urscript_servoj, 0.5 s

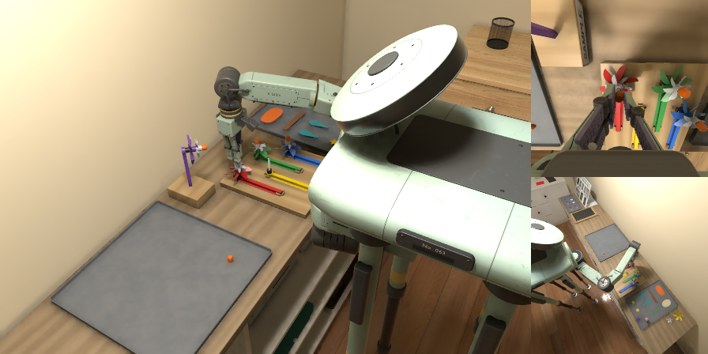R joints 77 104 -77 102 -73 100 -153, 665 -194 115, 0 0 -100, 2 -100 0, 13. Torso joints 618. Base. Camera -98 742 1041, 44 -62 -65, -84 -54 -5
servoj([1.3421, 1.8179, -1.3433, 1.7760, -1.2750, 1.7391, -2.6771])
rq_move(227)
set_torso([0.618])
set_base([0.000, 0.000, 0.0000])

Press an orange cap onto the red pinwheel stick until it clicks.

servoj([1.3392, 1.8045, -1.3583, 1.7896, -1.2916, 1.7237, -2.6668])
rq_move(255)
